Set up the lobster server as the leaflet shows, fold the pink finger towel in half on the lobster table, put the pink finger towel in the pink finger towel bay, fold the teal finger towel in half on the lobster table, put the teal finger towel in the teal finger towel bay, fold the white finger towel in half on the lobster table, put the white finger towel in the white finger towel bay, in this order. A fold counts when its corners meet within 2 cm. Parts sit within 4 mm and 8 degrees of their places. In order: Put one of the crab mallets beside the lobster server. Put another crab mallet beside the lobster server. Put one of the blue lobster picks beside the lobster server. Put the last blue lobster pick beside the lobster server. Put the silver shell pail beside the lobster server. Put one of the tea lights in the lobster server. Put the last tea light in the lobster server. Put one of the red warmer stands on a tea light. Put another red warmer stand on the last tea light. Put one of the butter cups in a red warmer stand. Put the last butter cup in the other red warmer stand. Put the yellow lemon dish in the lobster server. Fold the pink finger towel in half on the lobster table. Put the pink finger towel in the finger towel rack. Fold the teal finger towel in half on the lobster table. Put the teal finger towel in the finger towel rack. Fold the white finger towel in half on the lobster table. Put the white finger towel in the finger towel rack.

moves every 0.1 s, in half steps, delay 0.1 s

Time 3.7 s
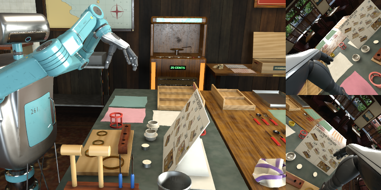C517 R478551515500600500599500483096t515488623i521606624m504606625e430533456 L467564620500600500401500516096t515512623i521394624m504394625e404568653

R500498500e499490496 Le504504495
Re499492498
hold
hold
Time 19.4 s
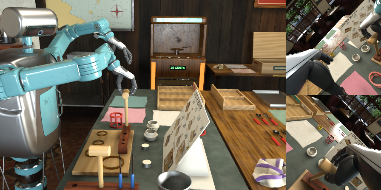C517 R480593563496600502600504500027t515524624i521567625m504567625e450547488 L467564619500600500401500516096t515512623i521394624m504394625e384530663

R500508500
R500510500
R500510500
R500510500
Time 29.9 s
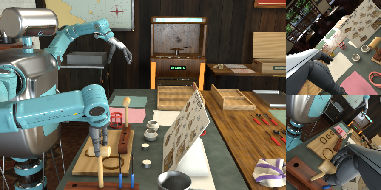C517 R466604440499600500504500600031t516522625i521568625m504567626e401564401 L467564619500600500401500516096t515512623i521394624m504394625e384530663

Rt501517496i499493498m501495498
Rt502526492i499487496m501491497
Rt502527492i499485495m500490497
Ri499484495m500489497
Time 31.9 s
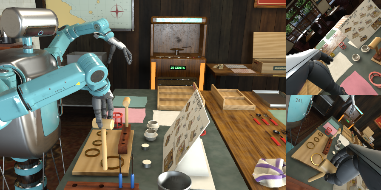C517 R468586456499600499529501596027t515524624i521567625m504567625e405559403 L467564619500600500401500516096t515512623i521394624m504394625e384530663

R510500575502534499500
R510500575502534499500
R510500575502532499500
R510498575502532499500
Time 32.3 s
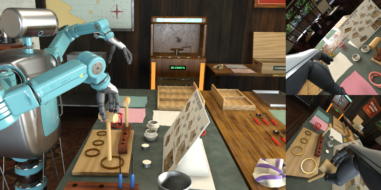C517 R470586472499600500551501586027t515524624i521567625m504567625e411558406 L467564619500600500401500516096t515512623i521394624m504394625e384530663

R510498575500534500500
R510500575500534500500
R510500575500534500500
R511500574502534499500e555480545
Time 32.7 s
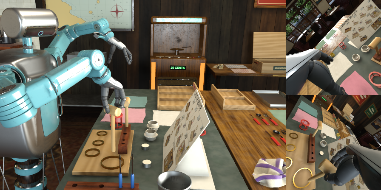C517 R472586489499600499571501571027t515524624i521567625m504567625e422556413 L467564619500600500401500516096t515512623i521394624m504394625e384530663

R511500573502534499500
R511498573502534499500
R509498573500534500500
R510498575500534500500
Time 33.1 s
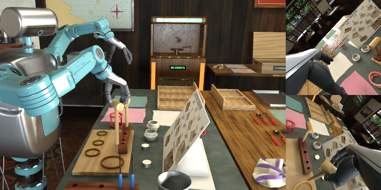C517 R475585505499600500586501551027t515524624i521567625m504567625e435552425 L467564619500600500401500516096t515512623i521394624m504394625e384530663

R510500575500534500500
R509498573499534498500
R509500573499534498500
R510500575502534499500e534476594
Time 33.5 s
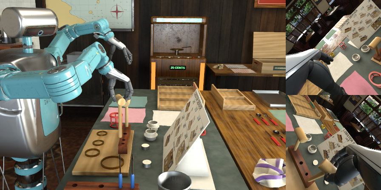C517 R477585520499600500596501528027t515524624i521567625m504567625e446548444 L467564619500600500401500516096t515512623i521394624m504394625e384530663

R510500571502532499500
R509498565500528500500
R506506553500522500500
R506516539499518498500
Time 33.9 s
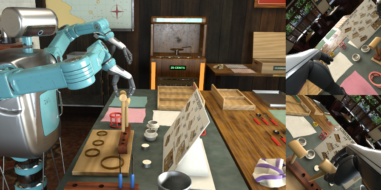C517 R479585535499600500600501506027t515524624i521567625m504567625e450545462 L467564619500600500401500516096t515512623i521394624m504394625e384529663

R503522525499512498500
R501522511
R499518503
hold
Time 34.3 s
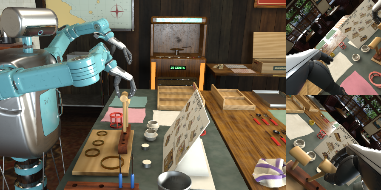C517 R480590540500600500600500499027t515524624i521567625m504567625e451547467 L467564619500600500401500516096t515512623i521394624m504394625e384530663

hold
hold
R500500500
R501502502
R502502504
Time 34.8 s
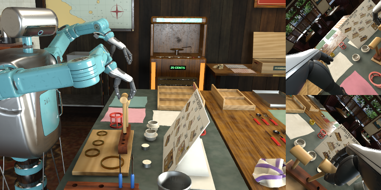C517 R479591540500600500600500499027t515524624i521567625m504567625e451547467 L467564619500600500401500516096t515512623i521394624m504394625e384530663

R502502504502500499500
hold
R501500502
R501502502
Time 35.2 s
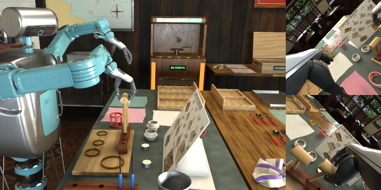C517 R480591540500600501600500499027t515524624i521567625m504567625e451547467 L467564619500600500401500516096t515512623i521394624m504394625e384530663

R499504503
R498504501
R500506500
R500506500
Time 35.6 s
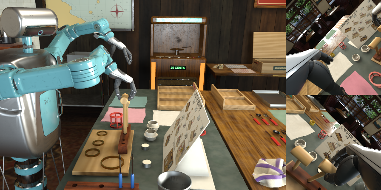C517 R480592541500600501600500499027t515524624i521567625m504567625e451548467 L467564619500600500401500516096t515512623i521394624m504394625e384530663

R500506500
R500508500
R500508500
R500510500
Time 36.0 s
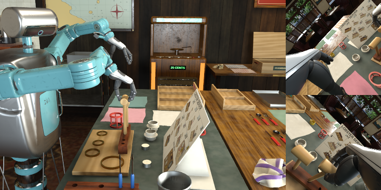C517 R480593541500600501600500499027t515524624i521567625m504567625e451549467 L467564619500600500401500516096t515512623i521394624m504394625e384530663

R500510500
R500512500
R500512500
R500512500
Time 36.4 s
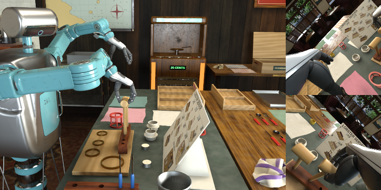C517 R480596541500600501600500499027t515524624i521567625m504567625e452550467 L467564619500600500401500516096t515512623i521394624m504394625e384530663

R500510500
R500510500
R500512500
R500512500
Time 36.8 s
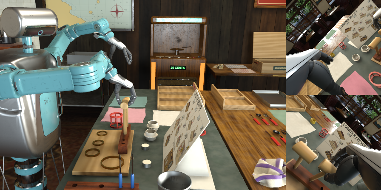C517 R480598541500600501600500499027t515524624i521567625m504567625e452552467 L467564619500600500401500516096t515512623i521394624m504394625e384530663

R500512500
R500510500e500498500
R500510500
R500508500
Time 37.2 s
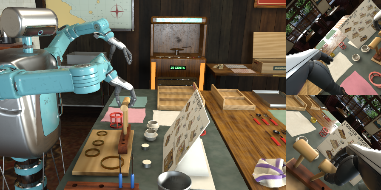C517 R480601541500600501600500499027t515524624i521567625m504567625e452552467 L467564619500600500401500516096t515512623i521394624m504394625e384530663

R497508499
R499506498
R500506500
R500506500
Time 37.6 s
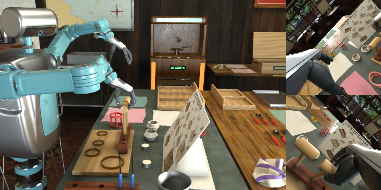C517 R480602541500600501600500499027t515524624i521567625m504567625e452553467 L467564619500600500401500516096t515512623i521394624m504394625e384530663

R500508500
R500500500
hold
hold
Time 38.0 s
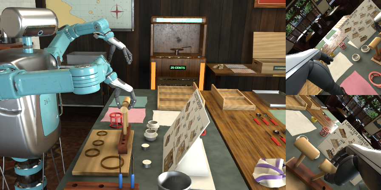C517 R480602541500600501600500499027t515524624i521567625m504567625e452553467 L467564619500600500401500516096t515512623i521394624m504394625e384530663

R500500500
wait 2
Rt501518496i500490497m500494498
Rt500504499i500498499m500498499
Rt500499500i500501500m500501500
Rt500499500i500501500m500501500
Rt500499500i500502500m500502500
Rt500498500i500502500m500502500
Rt500494500i500507500m500508500
Rt500491500i500511500m500511500
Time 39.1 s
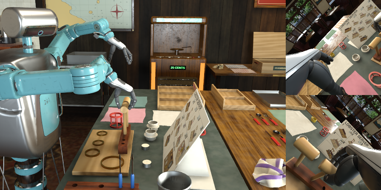C517 R480602541500600501600500499034t515521625i521570625m503570625e452553467 L467564619500600500401500516096t515512623i521394624m504394625e384530663

Rt500493500i500509500
Rt500497500m501505500
hold
hold
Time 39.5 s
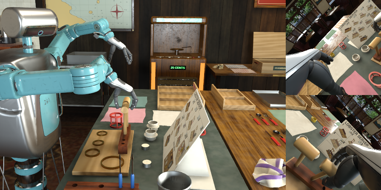C517 R480602541500600501600500499051t515513625i521580625m504580625e452553467 L467564619500600500401500516096t515512623i521394624m504394625e384530663

hold
hold
R500494500
R500486500
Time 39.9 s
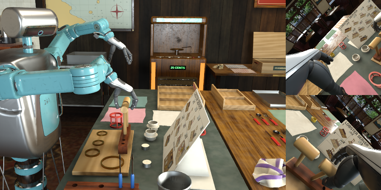C517 R480602541500600501600500499052t515513625i521580625m504581625e452553467 L467564619500600500401500516096t515512623i521394624m504394625e384530663

R500478500
R500472500
R501458497
R502448490502502499500
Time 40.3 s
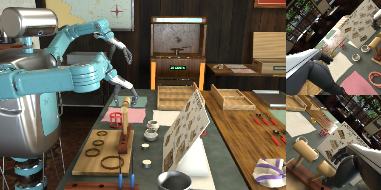C517 R480597541500600501600500499052t515513625i521580625m504581625e452550467 L467564619500600500401500516096t515512623i521394624m504394625e384530663

R509458467508510494500
R515478439513516489500
R519498424517520485500e485508418
R517512421516522483500
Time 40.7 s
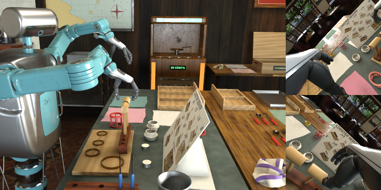C517 R482590532506600507599495491052t515513625i521580625m504581625e449549455 L467564619500600500401500516096t515512623i521394624m504394625e384530663

R516520423516522483500
R514524427517520485500
R511524430517520485500
R508526434517522485500
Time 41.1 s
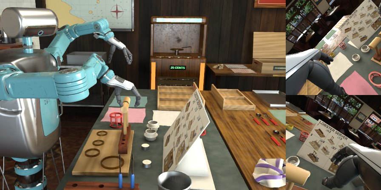C517 R486594516520596518595485474052t515513625i521580625m504581625e444555439 L467564619500600500401500516096t515512623i521394624m504394625e384530663

R502530439516522483500e471530449
R497532444516522483500e470530452
R495534449516522483500e472534456
R494538450517522485500e471540463
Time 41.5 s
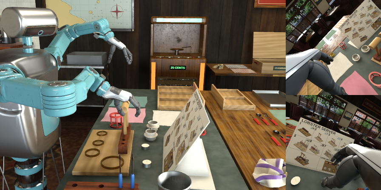C517 R487600504535590526588478457052t515513625i521580625m504581625e438562429 L467564619500600500401500516096t515512623i521394624m504394625e384530663

R492538451517520485500e468538466
R492536451516520483500e467534465
R492536451516522483500
R493536452519522484500
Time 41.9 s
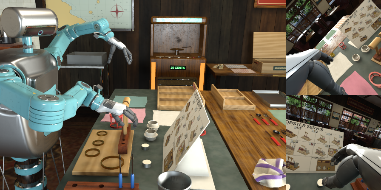C517 R486607494550581530577475441052t515513625i521580625m504581625e431570421 L467564619500600500401500516096t515512623i521394624m504394625e384530663

R493538452519522484500
R493538452516522483500
R490534452516520483500
R486530449516520483500
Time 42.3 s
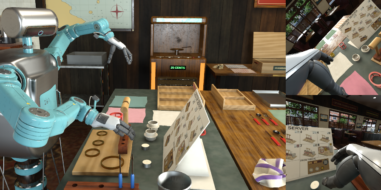C517 R485614483564570531563475427052t515513625i521580625m504581625e423578416 L467564619500600500401500516096t515512623i521394624m504394625e384530663

R483528446517522485500
R479526443517522485500
R476522441518522482500e444532476
R473518440518522482500e435534476
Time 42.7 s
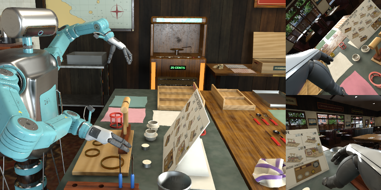C517 R481619472576558529548479415052t515513625i521580625m504581625e413584411 L467564619500600500401500516096t515512623i521394624m504394625e384530663

R470516437516522483500e436526478
R470514439516520483500e443512479
R475512448515518486500e446514484
R479508457513516489500e440526491
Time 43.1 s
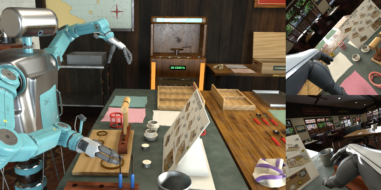C517 R476622458586545523533485407052t515513625i521580625m504581625e400588407 L467564619500600500401500516096t515512623i521394624m504394625e384530663

R479508461511514490500e429538496
R479510461511514490500e423542502
R480510459511514490500e417542507
R480510459510514489500e414544515
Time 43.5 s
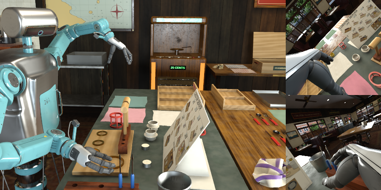C517 R472623450591537517522492403052t515513625i521580625m504581625e385596407 L467564619500600500401500516096t515512623i521394624m504394625e384530663

R482512458512514488500e414548524
R487514455512516488500e415552536
R502516463509514491500e439554543
R521518479505510493500e473552542
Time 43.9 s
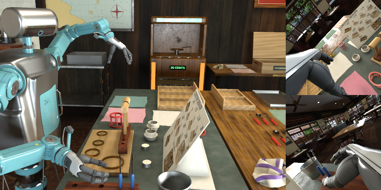C517 R469626440595528511511499401052t515513625i521580625m504581625e368606413 L467564619500600500401500516096t515512623i521394624m504394625e384530663

R530516492e497544535
R529512500e504530527
R516506501e503518516
R505502502
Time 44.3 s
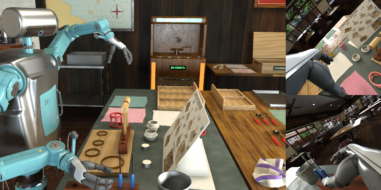C517 R474629439596526508509500400052t515513625i521580625m504581625e368613419 L467564619500600500401500516096t515512623i521394624m504394625e384530663

hold
hold
hold
R507502501t500505500i500496500m500496500
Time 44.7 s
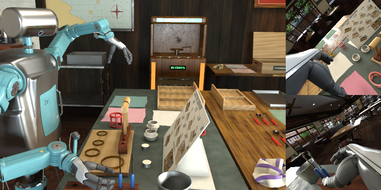C517 R475629439596526508508500400052t515513625i521580625m504581625e368613419 L467564619500600500401500516096t515512623i521394624m504394625e384530663

R514504502t500506500i500491500m500490500e502516517
R523508502t500506500i500490500m500490500e503528530
R529508504t500505500i500495500m500495500e506532535
R526506503t500504500i500497500m500497500e508526530
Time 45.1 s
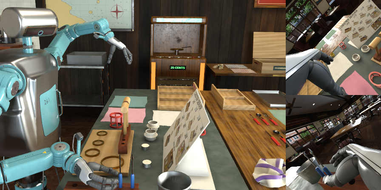C517 R479630439596526508508500400036t515520625i521571625m504571625e370618425 L467564619500600500401500516096t515512623i521394624m504394625e384530663

R519504502t500504500e504518522
Rt500503499i500498500e502510513
Rt501511498i500493499m500496499
Rt500501500i500500501m499500500
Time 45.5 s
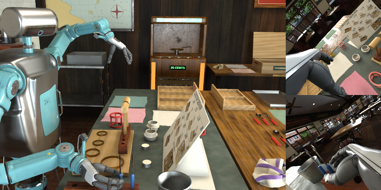C517 R482631440596526508509500400027t516526624i521568625m504569625e370621428 L467564619500600500401500516096t515512623i521394624m504394625e384530663

Ri500502500m500501500
hold
Rt499504500i500494500m500495500
Ri500496500m500495500
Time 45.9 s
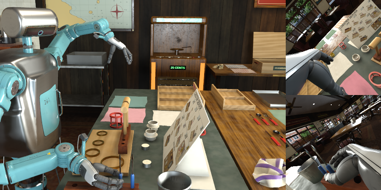C517 R482631440596526508509500400027t515526624i521568625m504568625e370620428 L467564619500600500401500516096t515512623i521394624m504394625e384530663

Rt500505500i500495500m500495500
Rt500504500i500495500m500495500
Rt500504500m500495500
Rt500504500i500495500m500495500
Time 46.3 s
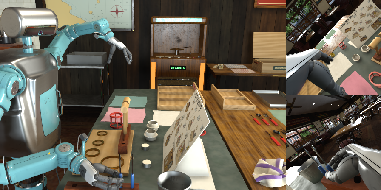C517 R482631440596526508509500400014t515532624i521561626m504561625e370620428 L467564619500600500401500516096t515512623i521394624m504394625e384530663

Rt500504500i500494500m500495500
Rt500504500i500495500m500495500
Rt500499500i500496500m500499500
Rt500505498i499497498m500499499
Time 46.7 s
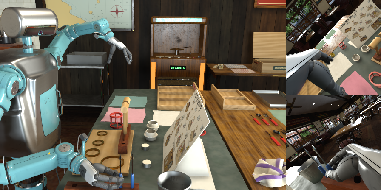C517 R482631440596526508509500400009t515533625i521557626m504557626e370620428 L467564619500600500401500516096t515512623i521394624m504394625e384530663

Rt501511496i499495497m500498498
Rt502515495i499493497m500496498
hold
Rt501512496
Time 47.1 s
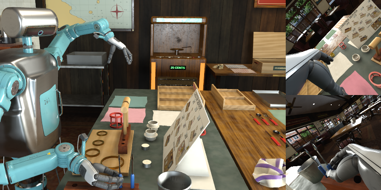C517 R482631440596526508509500400006t515535624i521557625m504557625e370620428 L467564619500600500401500516096t515512623i521394624m504394625e384530663

Ri500492497
hold
hold
R501494502
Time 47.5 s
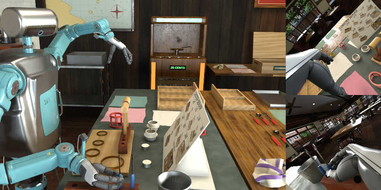C517 R482631440596526508509500400006t515535624i521556625m504557625e370620428 L467564619500600500401500516096t515512623i521394624m504394625e384530663

R501486502e495506509
R500476500e493512517
R499470498e490514520
R499468498e493514519
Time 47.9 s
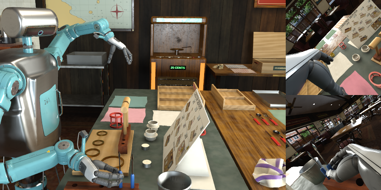C517 R482626440596526508509500400006t515535624i521556625m504557625e369622430 L467564619500600500401500516096t515512623i521394624m504394625e384530663

R500468500e498506510
R500466500
R501462502
R501454511500494500500
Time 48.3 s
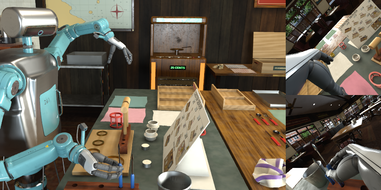C517 R482619440596526508509500400006t515535624i521556625m504557625e370623431 L467564619500600500401500516096t515512623i521394624m504394625e384530663

R500450522500486500500
R498466537500476500500e501478470
R498488550500470500500e496476469
R499498558500466500500
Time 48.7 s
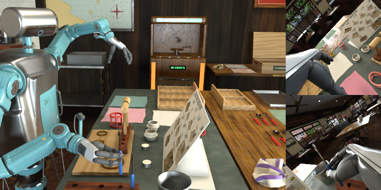C517 R481612448594526523524500403006t515535624i521556625m504557625e370619426 L467564619500600500401500516096t515512623i521394624m504394625e384530663

R500498560500464500500
R497500559500464500500
R497502559500464500500e501472470
R497502559500464500500e508470470
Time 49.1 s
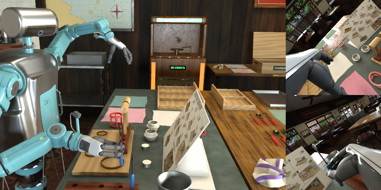C517 R481612462585526546548500412006t515535624i521556625m504557625e370615421 L467564619500600500401500516096t515512623i521394624m504394625e384530663

R499500558500464500500
R500500560502464499500
R502500559502464499500
R502498559500464500500
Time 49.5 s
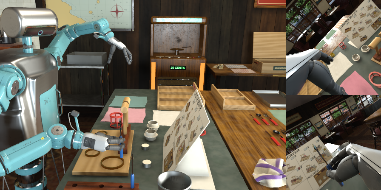C517 R480612475570525567569500428006t515535624i521556625m504557625e373610417 L467564619500600500401500516096t515512623i521394624m504394625e384530663

R502500559500464500500
R501500557500464500500e541472478
R501500557500464500500
R502500559498464501500
